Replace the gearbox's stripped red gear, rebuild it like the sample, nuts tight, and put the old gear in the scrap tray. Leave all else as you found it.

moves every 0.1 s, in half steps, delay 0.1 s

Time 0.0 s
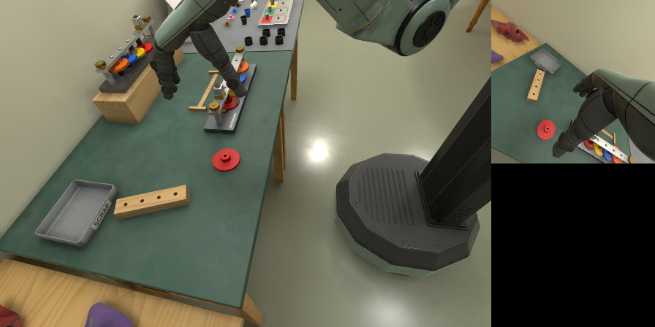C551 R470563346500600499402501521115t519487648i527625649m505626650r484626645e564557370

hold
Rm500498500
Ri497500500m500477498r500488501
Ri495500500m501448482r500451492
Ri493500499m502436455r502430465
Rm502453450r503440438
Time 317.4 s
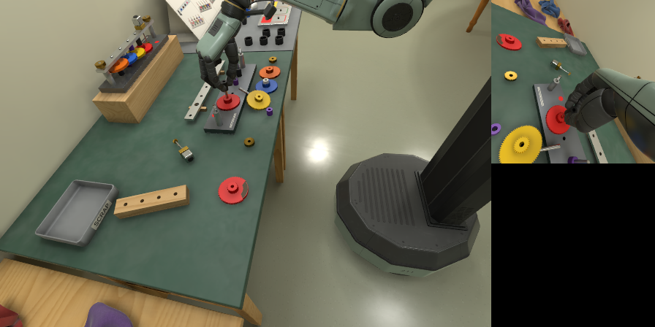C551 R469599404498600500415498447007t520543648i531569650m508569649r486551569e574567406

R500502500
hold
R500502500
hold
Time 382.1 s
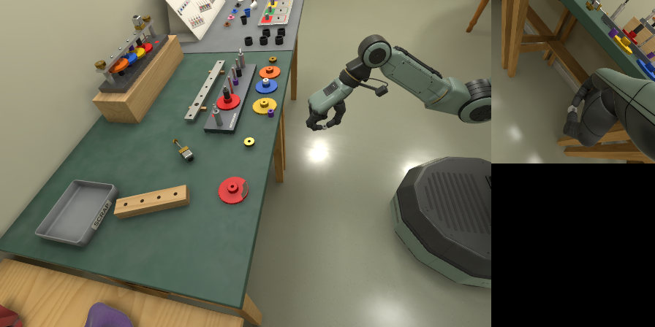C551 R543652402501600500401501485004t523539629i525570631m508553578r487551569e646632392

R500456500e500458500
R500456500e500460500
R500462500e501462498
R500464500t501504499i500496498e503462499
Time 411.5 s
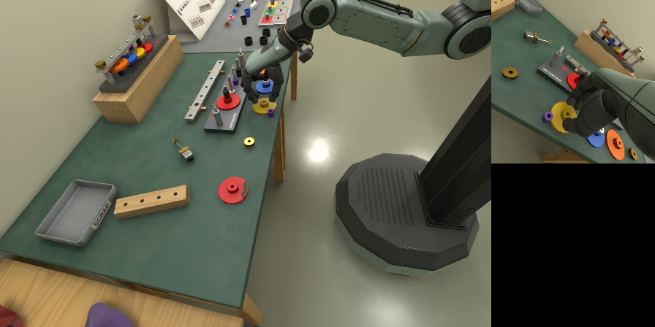C551 R496612400496600501403496523029t519532649i531580650m508581650r487548580e611580395

R502506501r500500501
R500506500r500500501
R500506500
R500504500
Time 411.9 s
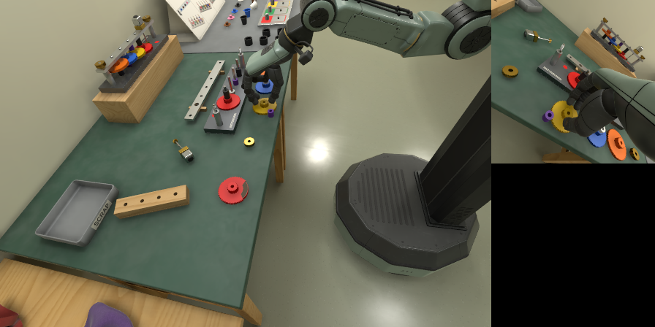C551 R496614401496600501403496523027t519533649i531579650m508580650r487548580e612580395

R500504500
R500504500
R500504500
R498504499
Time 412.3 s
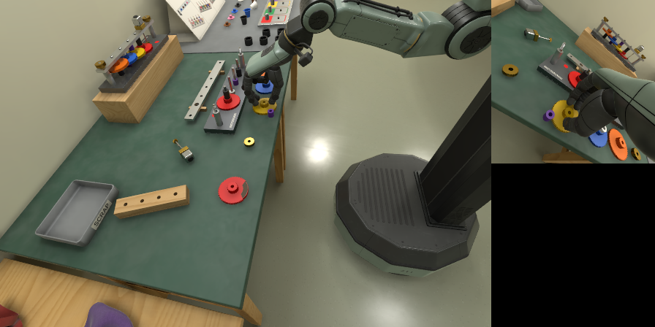C551 R496615401496600501403496523027t519533649i531579650m508580650r487548580e612580395

R500506500
hold
R500500500
hold
hold
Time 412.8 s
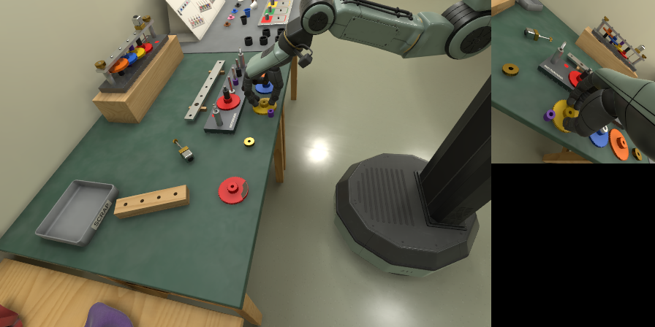C551 R496615401496600501403496523027t519533649i531579650m508580650r487548580e612580395

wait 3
Rt500501500i500499500m500499500
Rt500505500i500496500m500496500
Ri500495500m500495500
Rt500505500i500495500m500495500
Rt500505500i500495500m500495500
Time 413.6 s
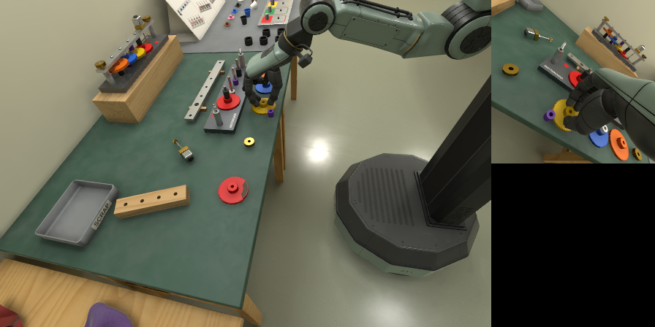C551 R496615401496600501403496523019t520537649i531575650m508576650r487548580e612580395

Rt500500499i500499500m500495500
Rt500499500m500495500
Rt500504499i499497499m500499499
Rt501510498i499495499m500499499r500500498
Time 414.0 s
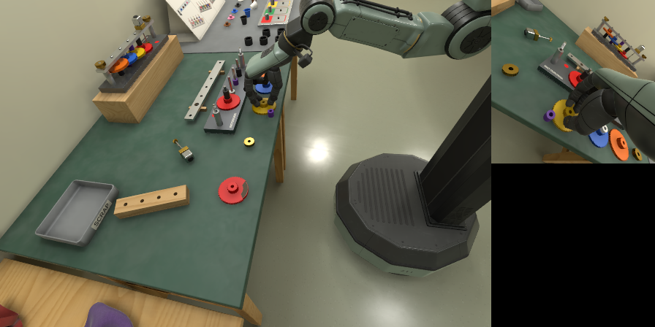C551 R496615401496600501403496523017t519536649i531574650m508571650r487548580e612580395

Rt501511498r500500496
Rm500498499
Rt501508498r500500496
Rm500497498r500500497
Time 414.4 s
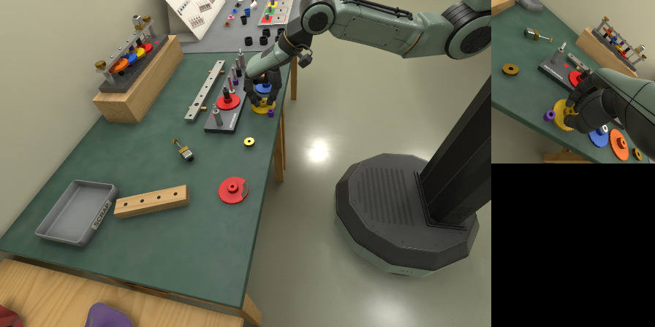C551 R496615401496600501403496523015t519539649i531574650m508572650r487548576e612580395

Ri499495498r500500497
Rr500501497
hold
R499496502r500501497
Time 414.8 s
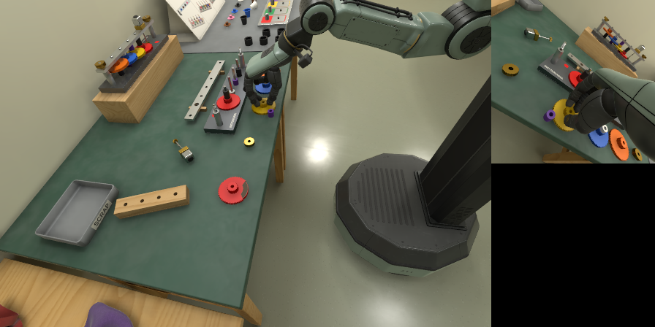C551 R496615401496600501403496523015t519539649i531574650m508572649r487549572e612580395

R498490506
R497480508m500497499r500501498
R495472508
R495466508r500501498
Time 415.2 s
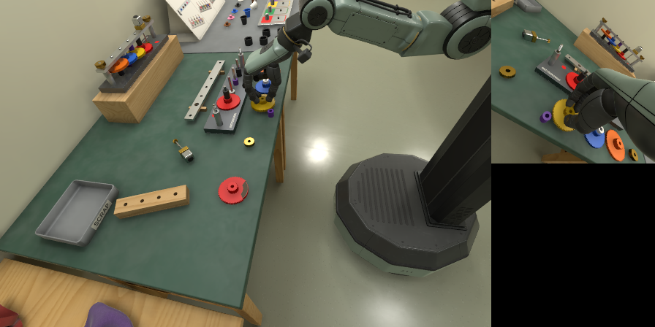C551 R495612402496600501403496523015t519539649i531573650m508572649r487550569e611579395

R494462506
R495460504
R495458504
R494458506
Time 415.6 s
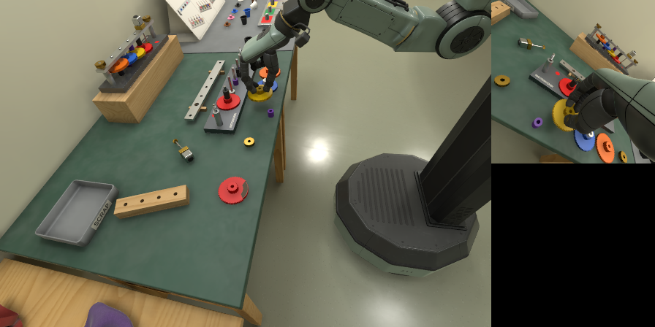C551 R494603403496600501403496523015t519539649i531573650m508572649r487551568e607579395

R493462507
R485468512
R477474514
R472478518
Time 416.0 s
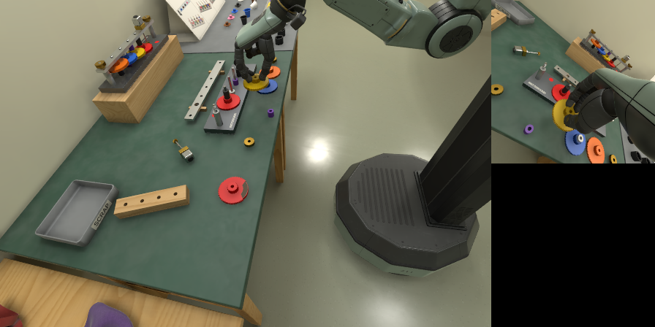C551 R491596405496600501403496523015t519539649i531573650m508572649r487551568e602578396

R469484518
R466488519
R467492521
R465494520
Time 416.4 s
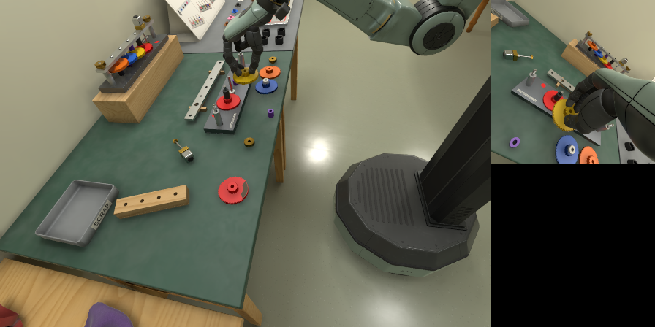C551 R484592409496600501403496523015t519539649i531573650m508572649r487551568e594576397

R463496517
R463500517
R464502519t502509498i499494499r500501500
R470502516t502510497m499496499
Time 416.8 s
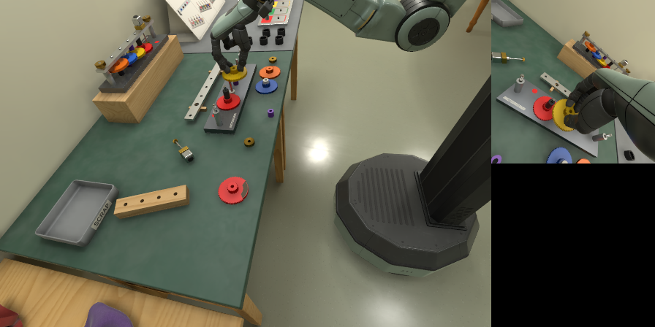C551 R476592414496600501403496523015t519539649i531573650m508572649r487551568e586573399

R475504512t502511497i499493498
R486508507
R496510502t502509498i499494498m500497499
R500506500t502507498m500498499
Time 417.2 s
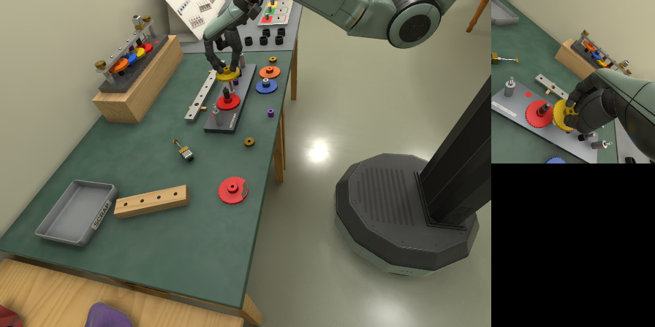C551 R472594416496600501403496523014t519539649i531573650m508572650r487552568e582572401

hold
hold
Rt501508498
R501502498
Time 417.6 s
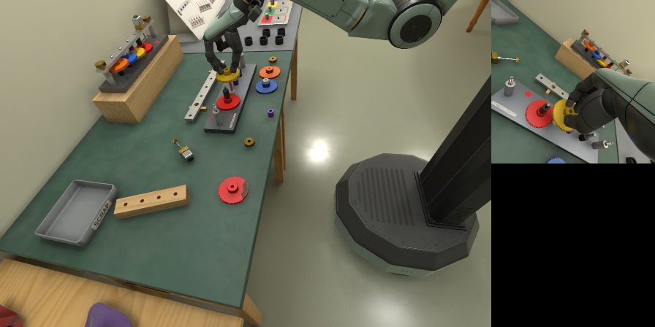C551 R472594416496600501403496523015t520539649i531573650m508572649r487552568e583572401

R504502498
R503502499
R500504500
hold
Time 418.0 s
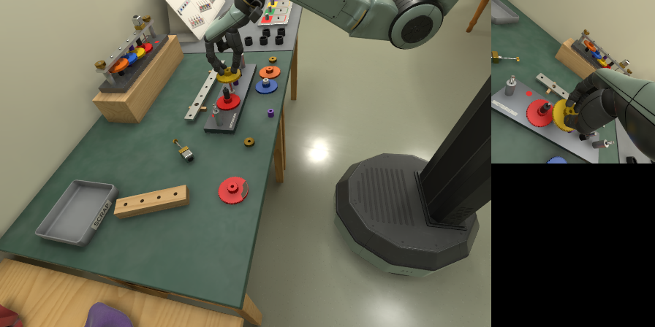C551 R472595416496600501403496523015t519539649i531573650m508572650r487552568e583572400

R500502500
R500502500
R501504498
R500504500
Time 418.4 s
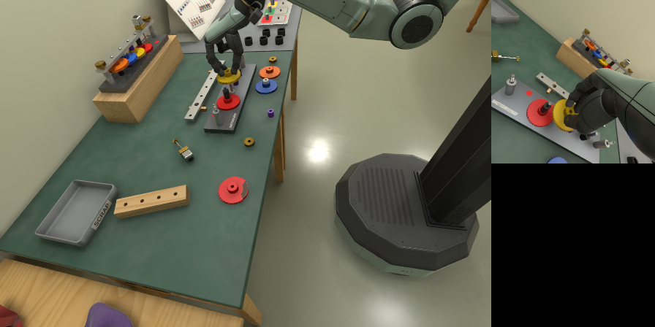C551 R472596416496600501403496523015t519539649i531573650m508572650r487552568e583572400

R500504500
R500504500
R500504500
R500504500
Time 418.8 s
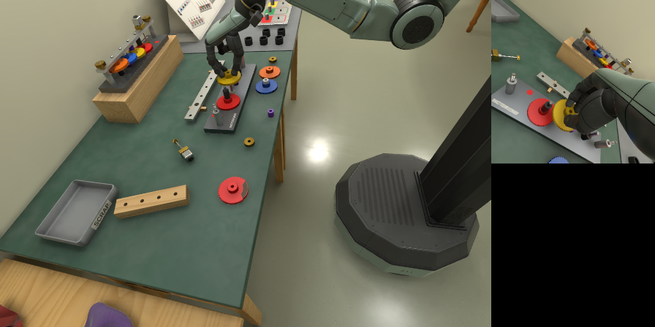C551 R472597416496600501403496523015t519539649i531573650m508572650r487552568e584572400

R500504500
hold
hold
R500500500
R500502500
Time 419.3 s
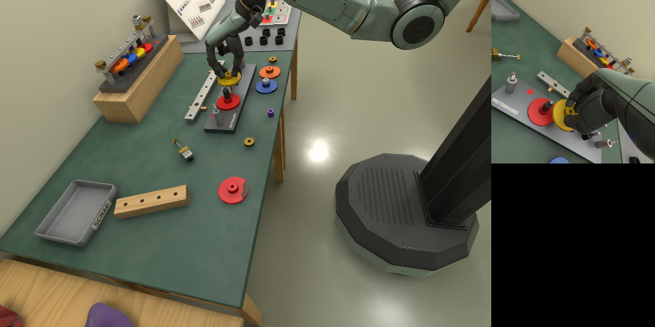C551 R472597416496600501403496523015t519539649i531573650m508572650r487552568e584572400

R499506502
R499508502
R500510500
R500512500
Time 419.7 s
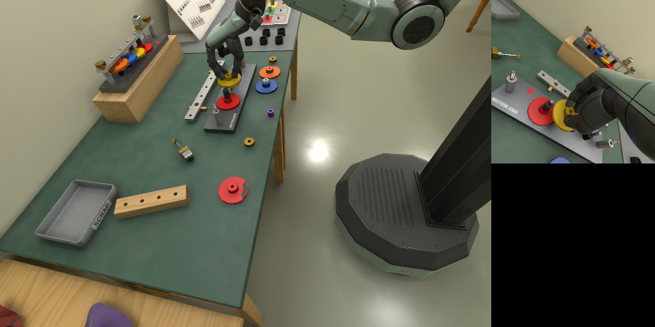C551 R472599416496600501403496523015t519539649i531573650m508572650r487552568e584572400

R500512500
R501510498
R501510498
R500510500
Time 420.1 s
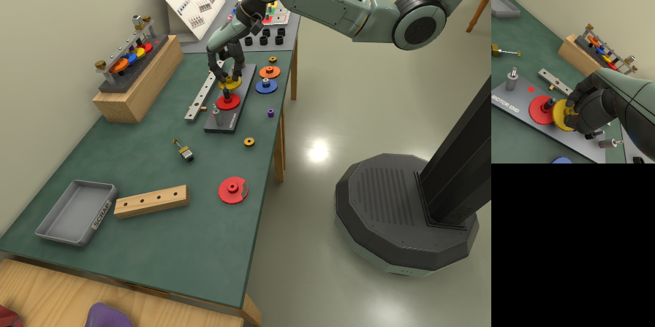C551 R472601416496600501403496523015t519539649i531573650m508572650r487552568e585573400

R499510502
R499510502
R502512501
R503510499
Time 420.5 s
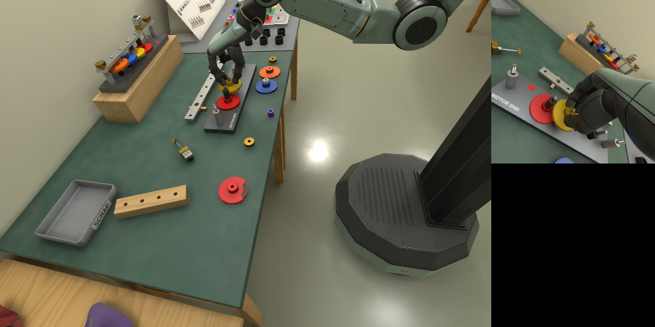C551 R472604416496600501403496523015t519539649i531573650m508572650r487552568e585573400

R503508499
R500506500
R498506499
R498504499
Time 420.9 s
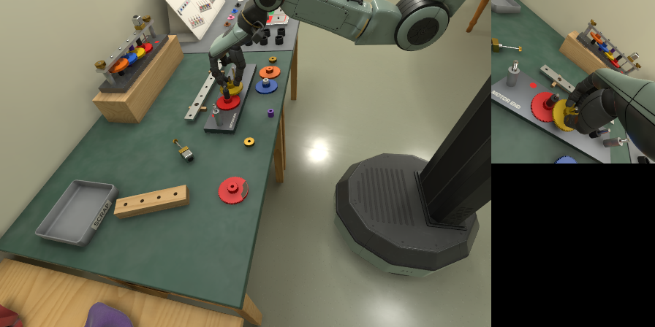C551 R472606416496600501403496523015t519539649i531573650m508572650r487552568e586573400

R500506500
R500506500
R500506500
R500506500
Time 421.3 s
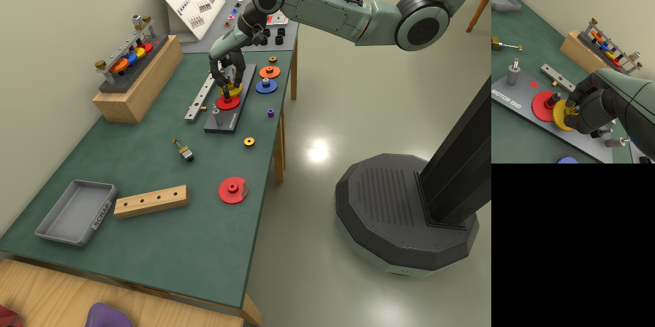C551 R472607416496600501403496523015t519539649i531573650m508572650r487552568e587573400

hold
R500504500
R502504501
R500500500t502508498i499494498
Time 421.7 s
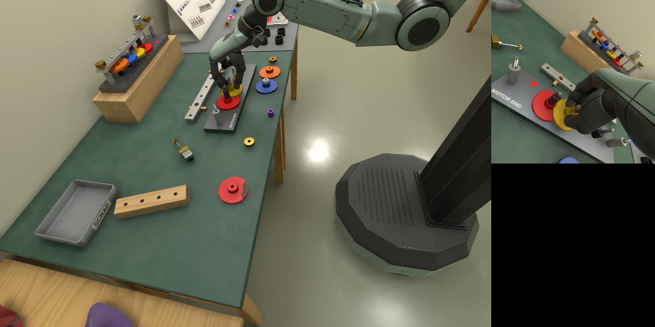C551 R472608416496600501403496523014t519539649i531573650m508572649r487552568e587574400

Rt502509498i499493498
R500500500
hold
hold
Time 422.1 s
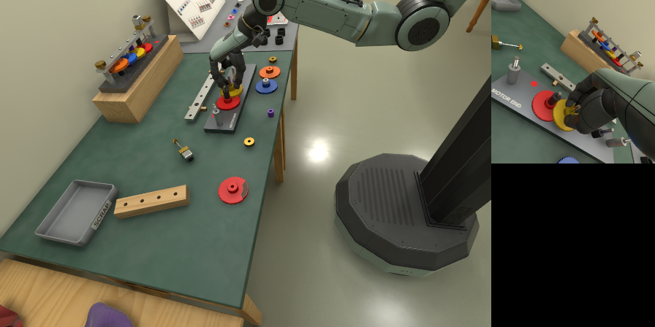C551 R472608416496600501403496523014t519539649i531573650m508572649r487552568e587574400

hold
Rt502507498i499494498
hold
Rt501505499i499496499m500499500
Rt500501500i500499500
Rt500499500i500501500m500501500
Ri500501500
R500502500i500501500m500502500
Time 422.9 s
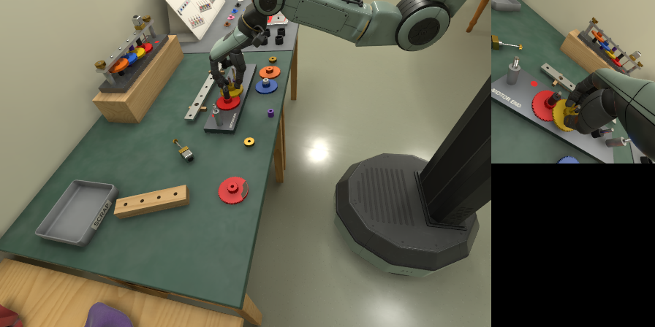C551 R472608416496600501403496523016t519538649i531574650m508572650r487552568e587574400

Rt500499500i500501500
Rt500496500i500504500m500504500
Rt500493500i500506500m500506500r500498504
Rt501494500r500499506
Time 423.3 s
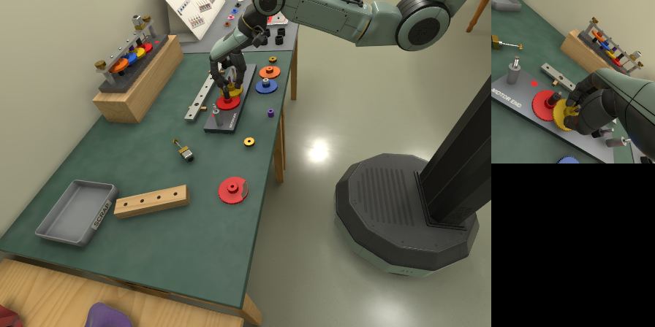C551 R472608416496600501403496523020t519536649i531576650m508575650r487552568e587574400

Rr500499506
Ri499501500r500499507
hold
Rt500501500r500498505
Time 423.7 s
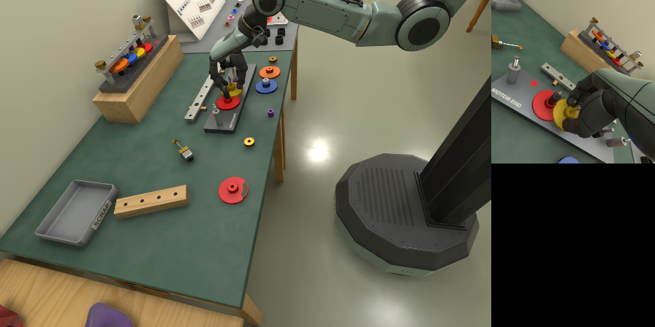C551 R472608416496600501403496523030t520531649i531580650m508580650r487550575e587574400

hold
hold
R500498500t500501500
R500492500
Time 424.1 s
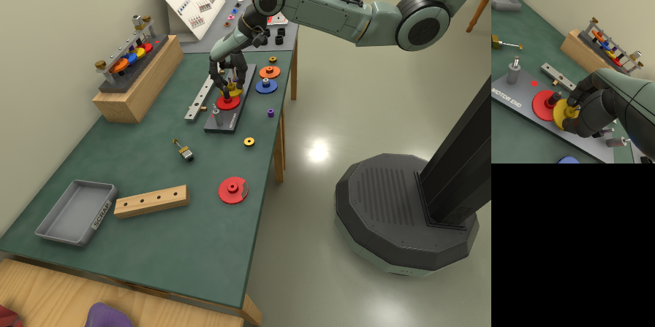C551 R472608416496600501403496523030t520531649i530581650m508580650r487548580e587574400

R500482500
R500470500
R503460499
R504454498
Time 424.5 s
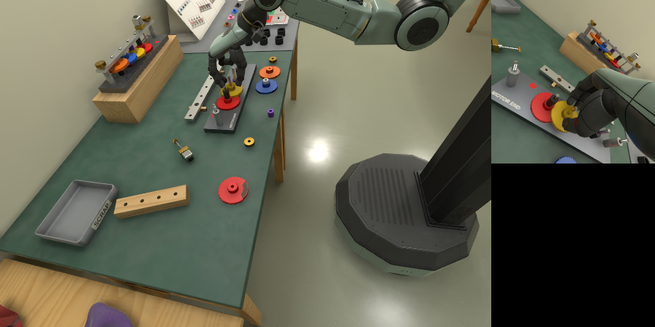C551 R472604416496600501403496523029t520532649i530581650m508580650r487548580e586573400

R508456495
R516468486
R525480476
R532492469
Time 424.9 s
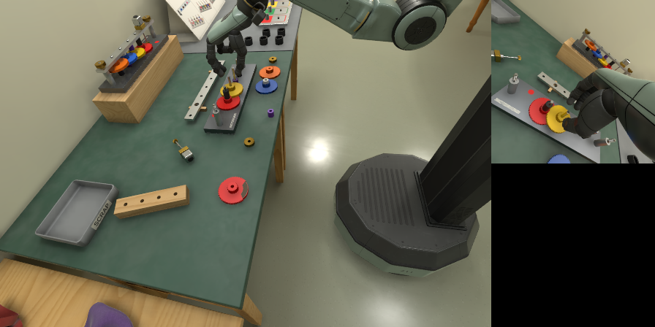C551 R474595414496600501403495523029t520532649i530581650m508580650r487548580e585573400

R539500466
R540502464
R540502464
R540502464
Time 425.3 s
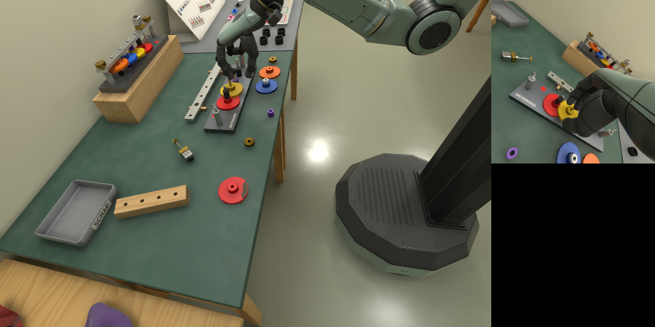C551 R482594407495600501403495523029t520532649i530581650m508580650r487548580e592576397

R540500464
R539500461
R540502464
R541504467
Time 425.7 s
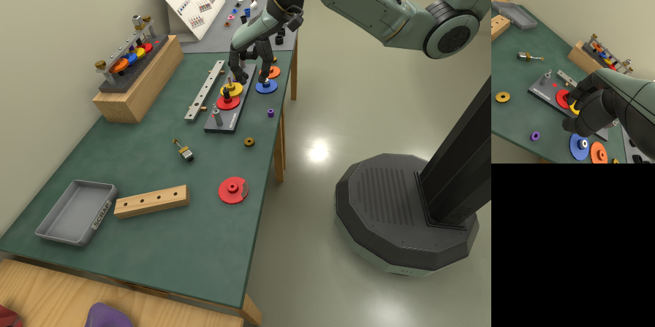C551 R491594398495600501403495523029t520532649i530581650m508580650r487548580e601578395

R540508468i500499500
R530518476
R518530483t500501500
R507542493
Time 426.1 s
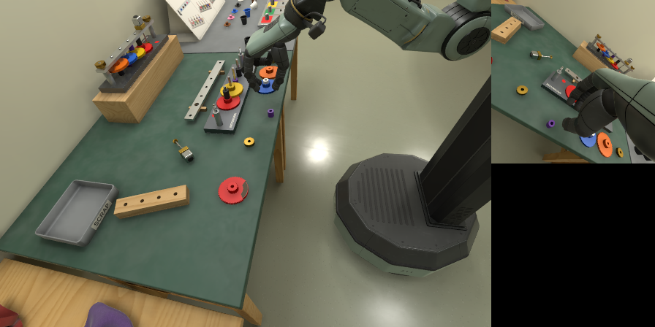C551 R499596392496600501403495523029t520532649i530580650m508580650r487548580e609579393

R501552498499498502500i500499500
R497550501m500499500
R500542500
R502532497
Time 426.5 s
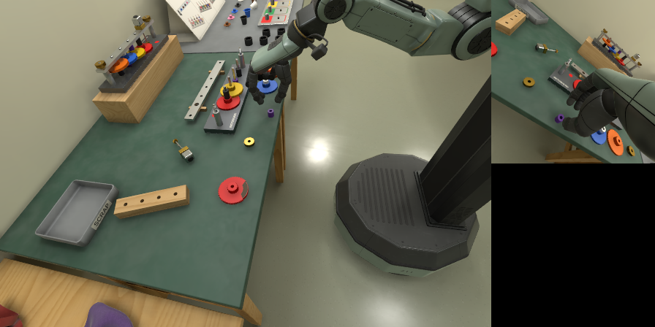C551 R500607391495600501403495522027t520533649i530579650m508580650r487548580e614580394

R502522497
R501510498
hold
hold
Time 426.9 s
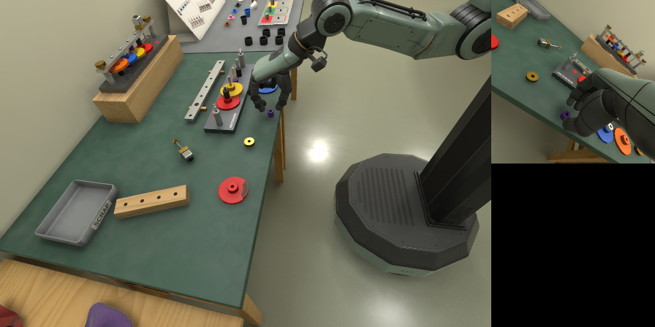C551 R500612390495600500403495522027t520533649i530579650m508579650r487548580e616580394

Rt500502500i500498500m500498500
R504502498t500503499m500499499
R505504496t500507499i500496499m500497499r500501498
R502506497t499500500i500499500m501500500r500501500
R501508498t500502499i500498499m500499500r500500499
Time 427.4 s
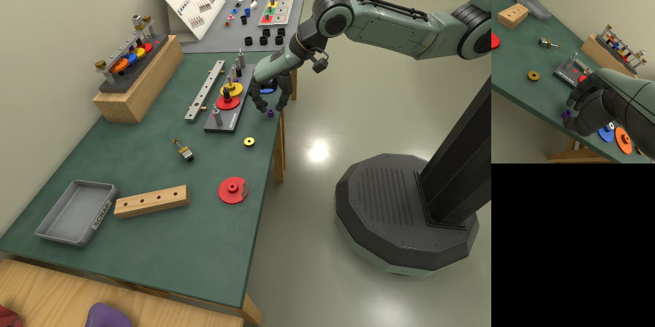C551 R501612390495600500403495522022t520536648i530576650m508577649r487548579e617580394

R501510498t500498501i500501501m500500501r500500501
R500508500i500501500
R500506500r500500501
R500506500
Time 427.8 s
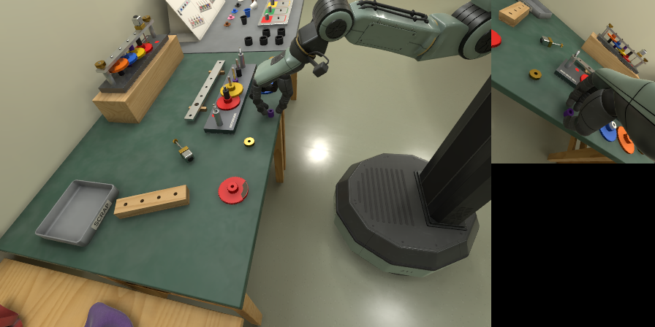C551 R501614389495600500403495522022t520536649i530576650m508577650r487549579e617580394

hold
R499502502
R499502502
hold
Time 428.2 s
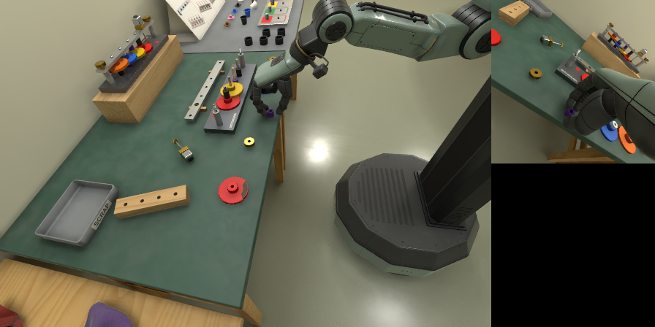C551 R501615389495600500403495522022t520536649i530577650m508577650r487549580e618580394

hold
Rt500503500i500499500m500498500
Rt500506500i500496500m500495500
Rt500506500m500495500
Rt500506500i500495500m500495500
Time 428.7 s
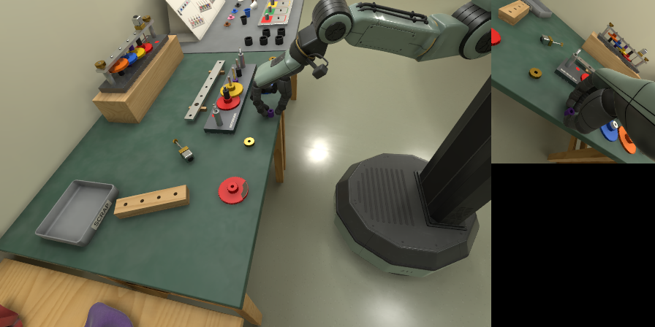C551 R501616390495600500403495522016t520539649i530574650m508574650r487549580e618580394

Rt500505500i500495500m500495500
Rt500500499i500495500m500499499
Rt500504498i500499499m500498498
Rt500509497i500499499m500497498r500500497
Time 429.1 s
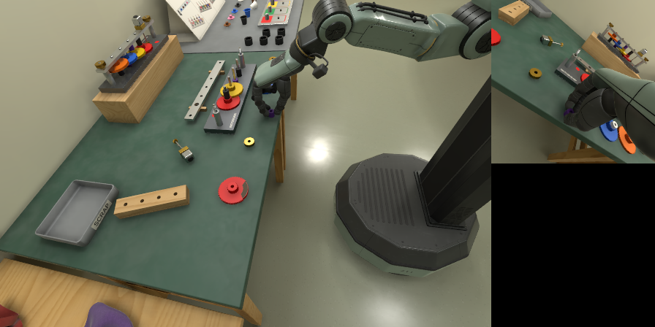C551 R501615390495600500403495522011t520540649i531570650m508571650r487549580e618580394

Rt501511497r500500496
Rt501509498i499497499
Ri499496499m500496499r500500497
Rt501506498r500500497
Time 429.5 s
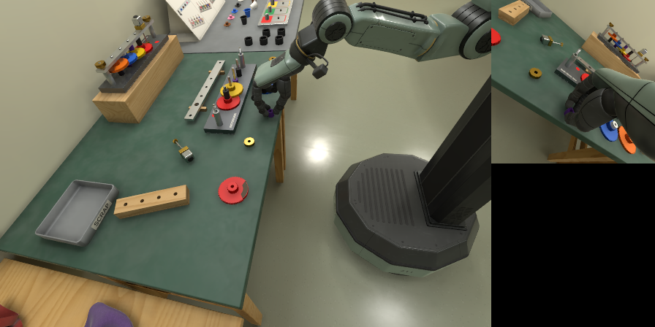C551 R501615390495600500403495522008t519544648i531572650m508571650r487549576e618580394

Ri499495498r500500497
Rt501507498r500501497
Rr500501497
Rt502508498r500501497
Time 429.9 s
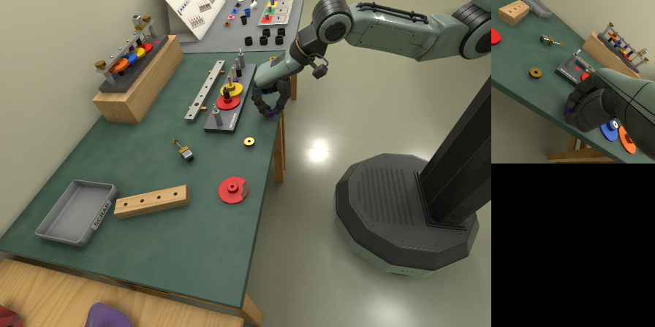C551 R501616390495600500403495522008t519543648i531571649m508570650r487549572e618580394

Rr500501497
hold
R500494500r500501498
R500486500
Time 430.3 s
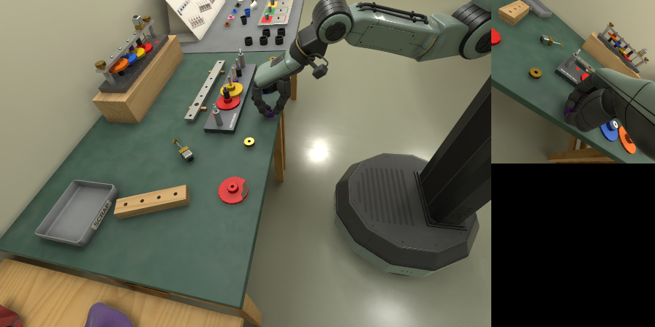C551 R501615390495600500403495522008t520544648i531571649m508570650r487550569e618580394

R498476503
R494470506
R491466511
R489464514
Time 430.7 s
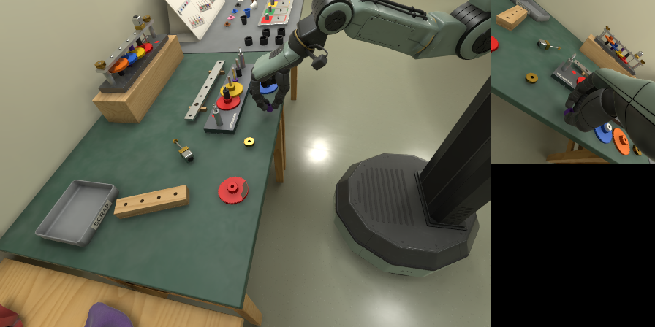C551 R500610391495600500403495522008t520544648i531571649m508570650r487551568e616580394

R487462516
R489464517
R487466516
R483466515
